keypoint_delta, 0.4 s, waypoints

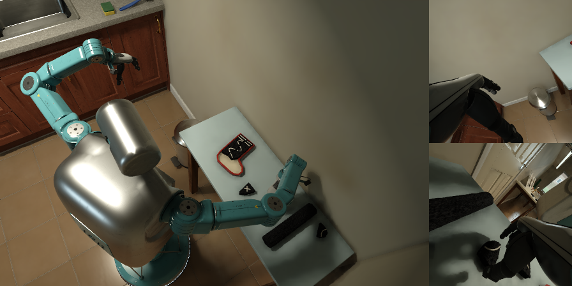R 337 1213 441, 0 100 0, -74 0 -68, 48, tips 15 3 124, 16 90 125, 6 44 74. L -329 925 897, 0 100 0, -58 0 -82, 96, tips 15 12 123, 21 -106 124, 4 -106 125. Base. Camera 2055, 5 86 52, 100 -6 0

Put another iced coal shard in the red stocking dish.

R501517497495500494506500505t500503500i500497500m500499500 L500500500 B500500500
